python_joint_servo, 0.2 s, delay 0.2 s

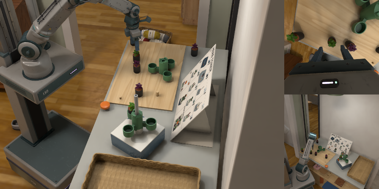R joints -32 38 34 102 -29 46 23, 341 444 122, 2 4 -100, 84 -54 0, 60. Torso joints 505. Camera 1448 -886 1399, -45 56 -69, 80 60 -3
arm.servo_j([-0.567, 0.671, 0.597, 1.780, -0.510, 0.794, 0.409])
arm.gripper.move(0.060)
torso.move(0.505)

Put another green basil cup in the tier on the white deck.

arm.servo_j([-0.575, 0.686, 0.585, 1.782, -0.520, 0.774, 0.416])
